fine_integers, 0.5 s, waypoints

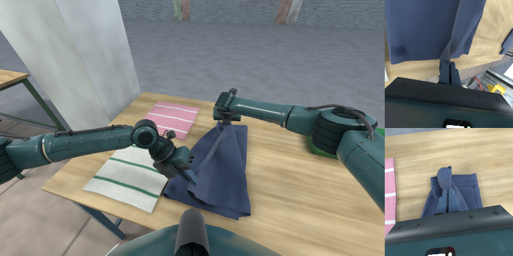R 674 -169 885, 53 -25 -81, -24 -96 14, 3. L 356 -2 908, -17 -57 -80, -21 -78 60, 3. Base. Head 0 42. Camera 113 0 1344, 74 0 -67, 0 -100 0
67445,-16937,88451,27912,-2865,8531,251,35597,-176,90808,24852,-3297,-1267,262,0,0,0,-13,7339

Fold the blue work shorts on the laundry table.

68679,-13253,85070,27315,-2442,8716,169,37328,4705,85504,24665,-3174,-1417,117,-6,-15,0,-13,7347
